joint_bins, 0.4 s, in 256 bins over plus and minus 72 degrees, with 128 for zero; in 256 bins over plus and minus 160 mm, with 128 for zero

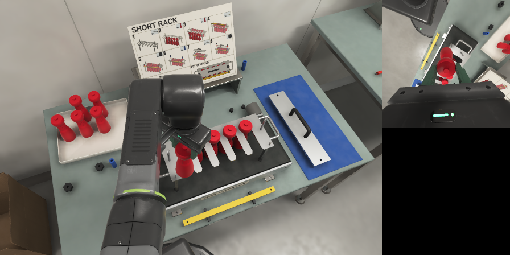R joints 29 2 94 0 84 35, 306 -211 449, 1 0 -100, 90 43 1, 47. Torso joints 467. Base. Camera 40 -63 1082, 42 -26 -87, -51 -86 1

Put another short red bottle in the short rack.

138 128 145 127 111 125 86 128 128 128 128
